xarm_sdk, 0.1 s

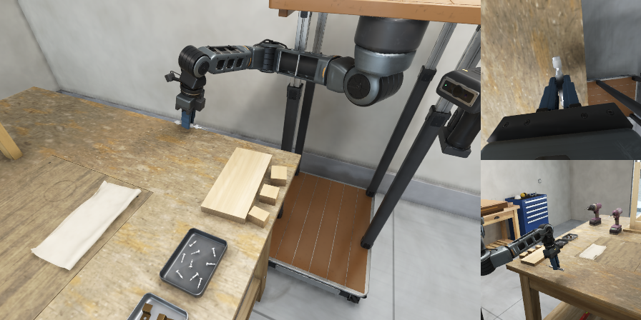R 461 -529 61, 1 -25 -97, -100 -4 0, 14. Camera 1078 -53 538, -69 -31 -65, -41 91 -1
arm.set_servo_cartesian([460.8, -529.4, 61.2, 179.9, -14.8, -87.9])
arm.set_gripper_position(127)

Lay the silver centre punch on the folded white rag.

arm.set_servo_cartesian([467.2, -530.2, 61.4, 179.9, -14.8, -87.2])
arm.set_gripper_position(0)
